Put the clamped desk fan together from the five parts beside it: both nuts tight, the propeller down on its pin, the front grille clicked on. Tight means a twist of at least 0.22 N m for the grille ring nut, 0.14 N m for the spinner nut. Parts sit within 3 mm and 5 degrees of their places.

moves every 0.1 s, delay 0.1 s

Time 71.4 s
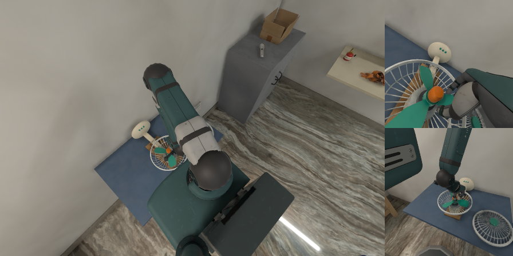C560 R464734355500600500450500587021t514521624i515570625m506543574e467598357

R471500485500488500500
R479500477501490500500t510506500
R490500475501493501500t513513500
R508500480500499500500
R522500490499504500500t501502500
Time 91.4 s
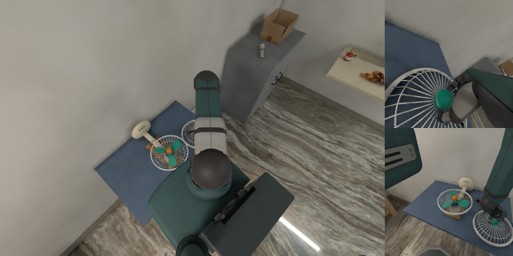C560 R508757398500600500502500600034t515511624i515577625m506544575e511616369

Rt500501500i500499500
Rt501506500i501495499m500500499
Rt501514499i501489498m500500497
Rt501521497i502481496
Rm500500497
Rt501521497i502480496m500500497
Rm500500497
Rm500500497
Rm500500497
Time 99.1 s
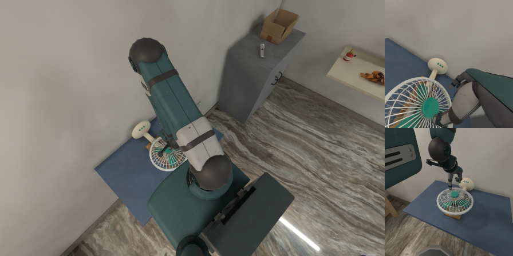C560 R462707350500600500446500584047t515504624i515589626m506544574e469569346

hold
hold
hold
hold
hold
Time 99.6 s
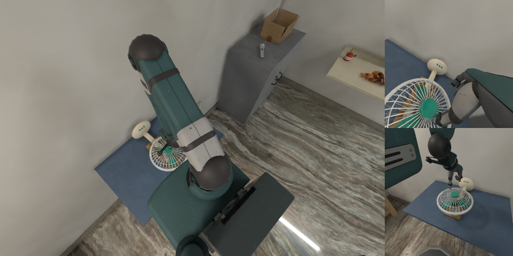C560 R462706350500600500446500584047t515504624i515589626m506544574e469568346

hold
hold
hold
hold
hold
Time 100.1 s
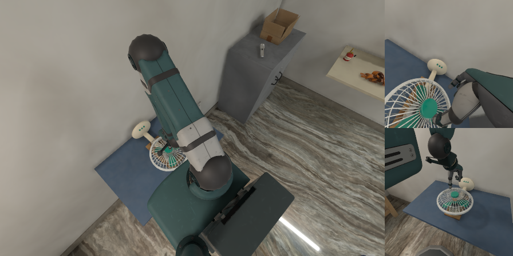C560 R462706350500600500446500584047t515504624i515589626m506544574e469568346

done
